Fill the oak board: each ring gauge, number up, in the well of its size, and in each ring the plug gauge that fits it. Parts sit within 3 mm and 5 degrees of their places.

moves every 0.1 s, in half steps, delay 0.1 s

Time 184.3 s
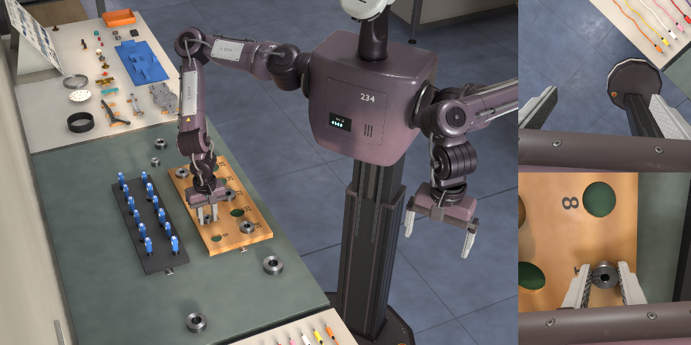C538 R458836618500600500408500460032e453719676 L588739492500600500415500552110e649667536

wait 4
R502500499
hold
R502498499
hold
hold
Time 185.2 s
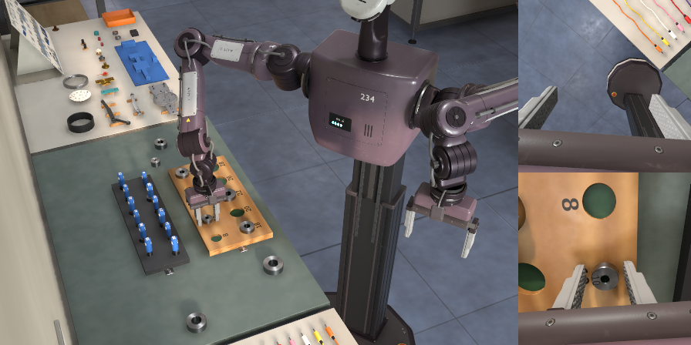C538 R458836617500600500408500460044e452720676 L588739492500600500415500552110e649667536

R502478499
R502458493500500500533
R500454464
R501462430
R499478407
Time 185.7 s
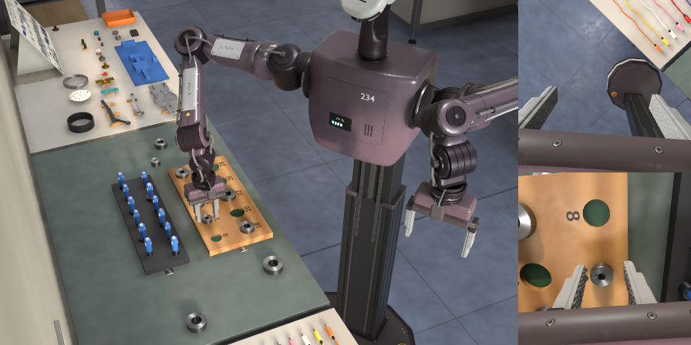C538 R458828611500600499408500460048e452719676 L588739492500600500415500552110e649667536

R498492397e464528404
R498498392e470526396
R499498394
R503498399
R500496398
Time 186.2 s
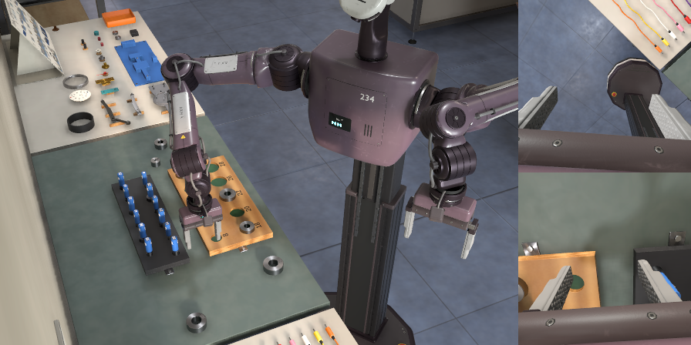C538 R457826582500600500408500460077e445727651 L588739491500600500415500552110e649667536

R500498398
R500498396
R500498396
R498498397e524504398
R498498397
